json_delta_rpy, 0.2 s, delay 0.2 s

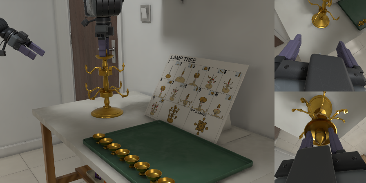R 394 -57 277, 0 0 -100, -98 -22 0, 43. L 309 238 275, 24 -77 -59, -95 -30 0, 94. Base. Camera -828 -702 450, 90 36 -25, 37 -93 -2

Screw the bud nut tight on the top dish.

{"right": {"position": {"x": -0.2, "y": -0.4, "z": -0.3}, "rotation": {"roll": 0.2, "pitch": -0.4, "yaw": 13.2}}}
